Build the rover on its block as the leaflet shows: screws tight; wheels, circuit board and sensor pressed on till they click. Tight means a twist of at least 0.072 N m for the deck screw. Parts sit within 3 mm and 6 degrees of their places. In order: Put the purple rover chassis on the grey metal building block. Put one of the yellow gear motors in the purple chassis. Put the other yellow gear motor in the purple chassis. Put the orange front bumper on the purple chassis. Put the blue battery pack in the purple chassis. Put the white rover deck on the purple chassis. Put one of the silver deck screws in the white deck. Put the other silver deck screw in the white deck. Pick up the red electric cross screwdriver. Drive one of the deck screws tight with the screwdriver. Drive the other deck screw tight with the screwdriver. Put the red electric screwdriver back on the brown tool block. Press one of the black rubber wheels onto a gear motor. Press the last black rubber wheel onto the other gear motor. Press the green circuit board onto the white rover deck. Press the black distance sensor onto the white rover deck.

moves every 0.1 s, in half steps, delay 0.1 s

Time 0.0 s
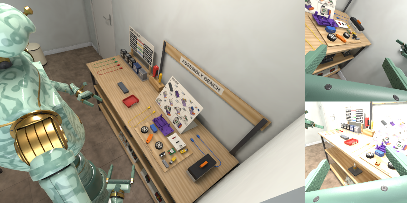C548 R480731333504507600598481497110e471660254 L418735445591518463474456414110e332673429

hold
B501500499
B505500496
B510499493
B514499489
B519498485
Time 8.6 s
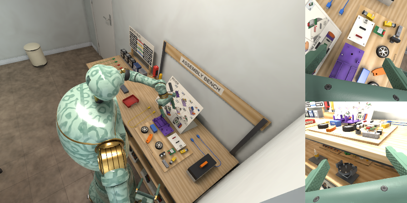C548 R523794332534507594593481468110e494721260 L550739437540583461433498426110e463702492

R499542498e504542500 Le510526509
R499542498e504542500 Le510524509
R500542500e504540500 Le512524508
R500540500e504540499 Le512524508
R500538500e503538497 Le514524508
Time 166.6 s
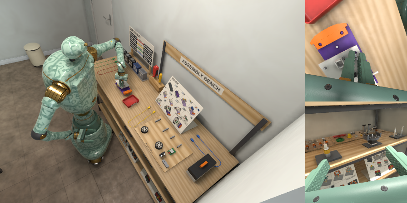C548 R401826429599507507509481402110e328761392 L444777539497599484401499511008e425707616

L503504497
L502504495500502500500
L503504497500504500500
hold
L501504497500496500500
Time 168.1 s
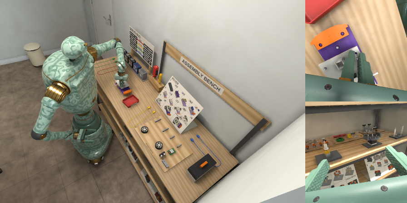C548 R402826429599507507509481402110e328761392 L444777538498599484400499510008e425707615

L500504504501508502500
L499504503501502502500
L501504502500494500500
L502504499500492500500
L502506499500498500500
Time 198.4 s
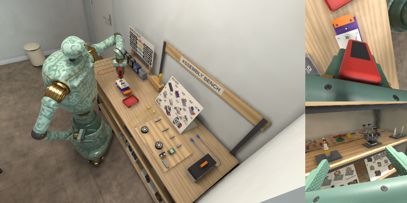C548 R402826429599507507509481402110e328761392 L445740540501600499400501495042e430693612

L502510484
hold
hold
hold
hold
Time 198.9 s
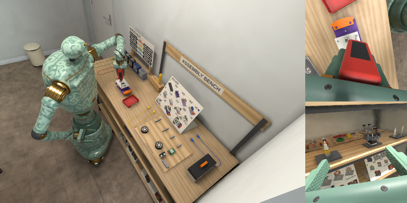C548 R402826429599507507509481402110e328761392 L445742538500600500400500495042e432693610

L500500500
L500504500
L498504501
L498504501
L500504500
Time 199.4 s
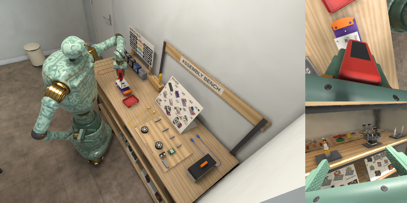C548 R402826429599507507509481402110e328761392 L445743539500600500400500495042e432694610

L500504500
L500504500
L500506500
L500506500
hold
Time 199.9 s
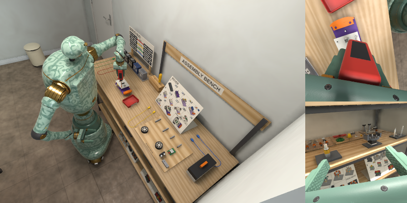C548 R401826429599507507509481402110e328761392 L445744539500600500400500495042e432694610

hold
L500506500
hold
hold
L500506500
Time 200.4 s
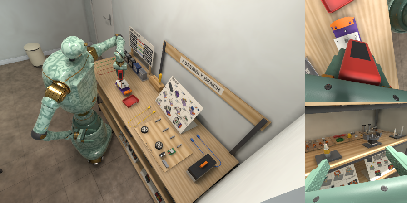C548 R401826429599507507509481402110e328761392 L445744539500600500400500495042e432694610

hold
hold
L500506500
hold
hold
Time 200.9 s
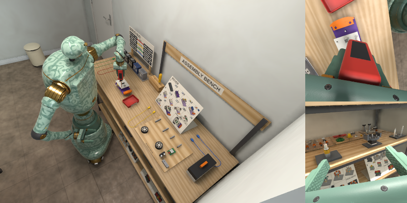C548 R401826429599507507509481402110e328761392 L445744539500600500400500495042e432694610

L500506500
hold
hold
L500506500
hold
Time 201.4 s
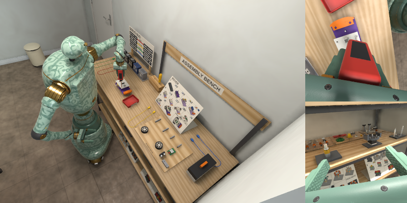C548 R401826429599507507509481402110e328761392 L445744538500600500400500495042e432694610

hold
L500508500
L500506500
hold
hold
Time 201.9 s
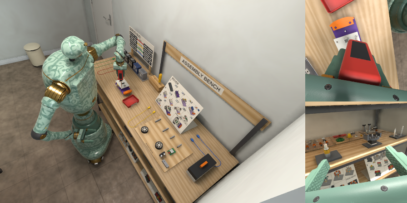C548 R401826429599507507509481402110e328761392 L445745538500600500400500495042e433694610

L500506500
hold
hold
L500508500
hold
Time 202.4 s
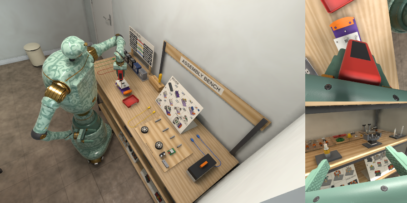C548 R401826429599507507509481402110e328761392 L445745538500600500400500495042e433694610

L500506500
hold
hold
L500506500
hold
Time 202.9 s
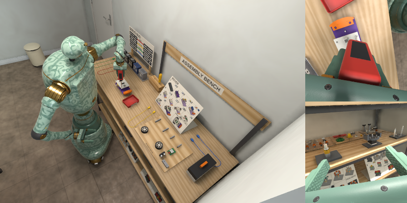C548 R401826429599507507509481402110e328761392 L445745538500600500400500495042e433694610

hold
hold
L500506500
hold
hold
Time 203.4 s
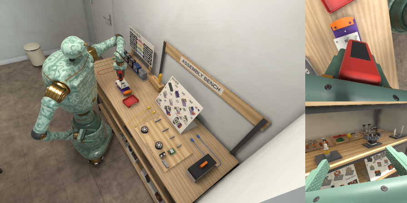C548 R401826429599507507509481402110e328761392 L445745538500600500400500494042e433694610

hold
hold
hold
L502508499500504500500
hold
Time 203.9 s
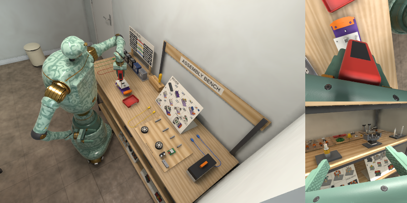C548 R401826429599507507509481402110e328761392 L445745538501600500400501492042e433694610

hold
L500506500
hold
hold
L500504500500496500500
L500502500500488500500
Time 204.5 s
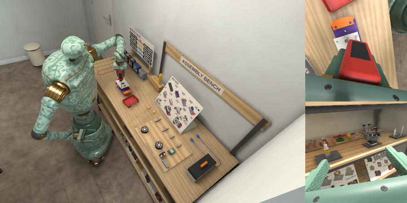C548 R401826429599507507509481402110e328761392 L445745538500600500400500492042e433694610

L500500500500484500500
L500496500500486500500
L500492500
L500488500
L500490500
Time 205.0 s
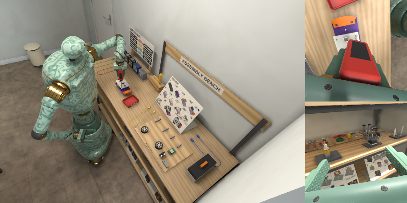C548 R402826429599507507509481402110e328761392 L445744538500600500401500483042e433694610

L498494501
hold
hold
L506482498500498500500
L517466493500496500500
L543456483499494498500
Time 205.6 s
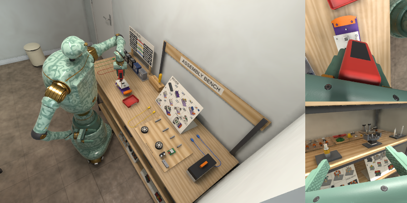C548 R402826429599507507509481402110e328761392 L446741538500600500402500482042e434693609

L568456477500492500500
L590460484500490500500
L600466497499488498500
L602474514499488498500
L603480526499490498500
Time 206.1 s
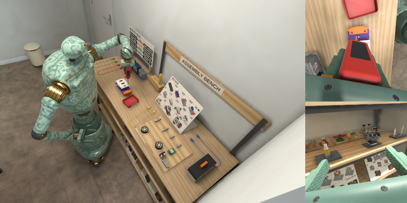C548 R402826429599507507509481402110e328761392 L467731535500600500404500473042e440688601

L602486535499490498500
L600490542500488496500
L599494549501488497500
L597498554499488498500
L594500558499490498500
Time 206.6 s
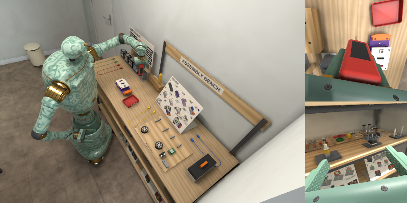C548 R402826429599507507509481402110e328761392 L494729546500600500407500464042e444685596

L591502561501490497500
L587504567501490497500
L580508572501488497500
L567516583501488497500
L552522589501490497500
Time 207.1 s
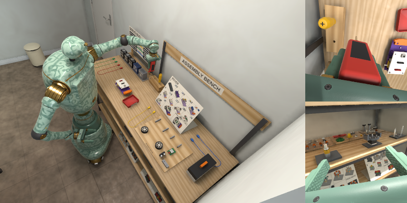C548 R402826429599507507509481402110e328761392 L517730563500600499411500454042e450686588

L533530590501490497500
L519538581501490497500
L509538557
L503534529502498499500
L498520512502498499500
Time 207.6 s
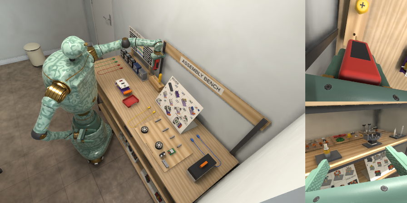C548 R402826429599507507509481402110e328761392 L524740582501600499414500448042e451691587

hold
hold
hold
hold
L501498497
L504500494
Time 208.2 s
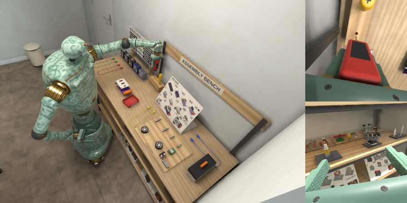C548 R402826429599507507509481402110e328761392 L524742582501600500415501447042e451691588

L503504492
L502504495
L501506497
L502506499
L500506500
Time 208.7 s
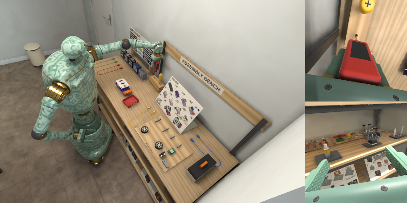C548 R402826429599507507509481402110e328761392 L525744581501600500415501447042e452692586

L499504498
L497504499
L498506501
L498506501
L500506500
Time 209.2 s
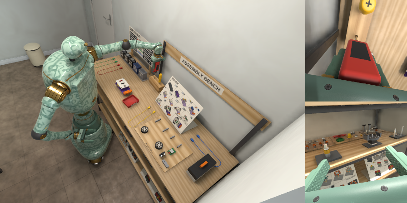C548 R402826429599507507509481402110e328761392 L525746581501600500415501448042e452694586

L500506500
L500506500
L497506499
L497506499
L498506501
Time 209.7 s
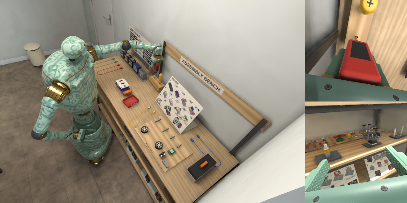C548 R402826429599507507509481402110e328761392 L525748581501600500415501448042e452695587

L500504500
hold
hold
hold
hold
L498512501
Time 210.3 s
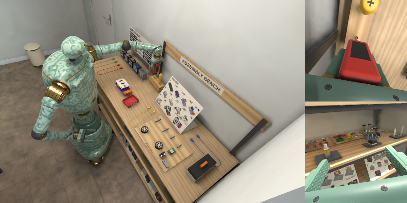C548 R402826429599507507509481402110e328761392 L525750581501600500415501448042e452695587

L498528501
L498538501
L500536500
L500530500
L500520500
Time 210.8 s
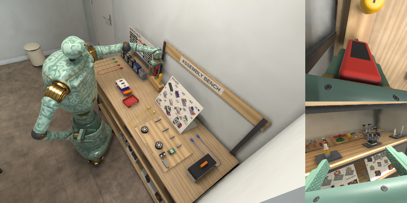C548 R402826429599507507509481402110e328761392 L525759581501600500415501448042e452700587

L498510501
hold
hold
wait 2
L499498498500500500520
hold
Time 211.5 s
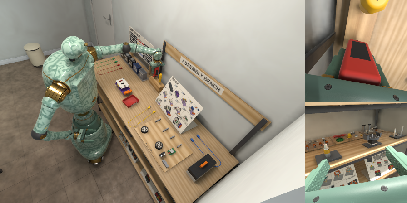C548 R402826429599507507509481402110e328761392 L525761581501600500415501448042e452701587

hold
hold
hold
hold
hold
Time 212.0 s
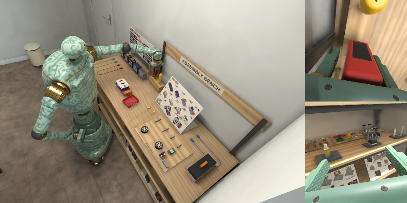C548 R402826429599507507509481402110e328761392 L525760581501600500415501448062e452701587

L500480500
L500458500
L500430500
L499410496
L496410478496500495500
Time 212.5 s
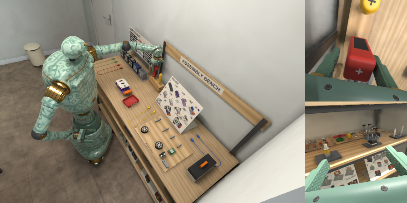C548 R402826429599507507509481402110e328761392 L525747581501600500415501447062e452694586

L492428458494498491500
L489470429494498485500
L486510404495498481512
L484530394494496479500
L485532392493496477500
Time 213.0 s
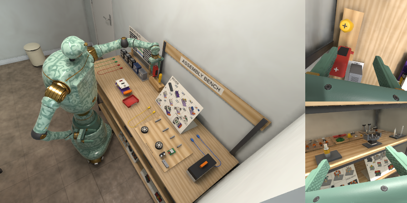C548 R402826429599507507509481402110e328761392 L522741561516599495417511446074e447693594

L485532392494496479500
L483532391493496483500
L483532391494496485500
L483532391495496487500
L481534391494496491500
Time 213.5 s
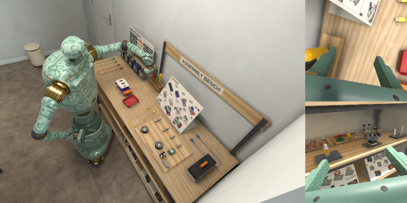C548 R402826429599507507509481402110e328761392 L518750532532594492422521442074e450700590

L479532392493498494500
L479532392492498497500
L479532392491500499500
L479532392487500501500
L479532392486502501500
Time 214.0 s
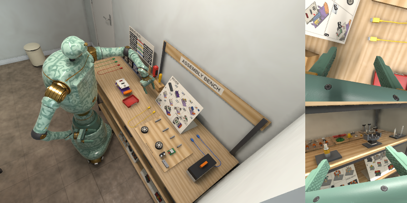C548 R402826429599507507509481402110e328761392 L512759503534593485423518439074e457706575

L479532392485502500500
L478530390483502500500
L478530390480504499500
L480530390479504495500
L480530390476504492500
